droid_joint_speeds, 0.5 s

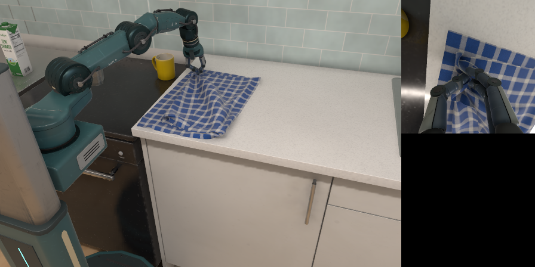R joints -8 31 71 28 2 67 52, 681 -175 86, 23 -7 -97, 24 -96 12, 0, tips 0 -6 120, 10 2 123, -10 0 122. Torso joints 694. Camera -503 -665 699, 75 31 -58, 36 -93 -4

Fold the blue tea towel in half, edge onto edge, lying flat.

[-0.10, -0.03, -0.11, 0.10, -0.03, 0.20, 0.20, 1.00, 0.000, 0.000, 0.000, 0.000, 0.000, 0.000, 0.000, 0.000, 0.000, 0.000]
